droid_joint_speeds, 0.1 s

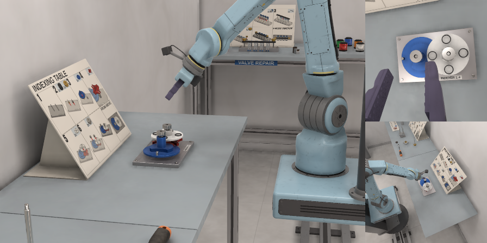R joints -51 5 -47 131 32 9 145, 501 46 999, 63 7 -77, 10 -100 -1, 42. Torso joints 432. Base. Camera 82 1655 1387, 23 -93 -28, -97 -23 -2

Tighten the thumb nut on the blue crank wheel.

[-0.12, 0.00, -0.10, 0.00, -0.13, -0.02, 0.13, 0.42, 0.000, 0.000, 0.000, 0.00]
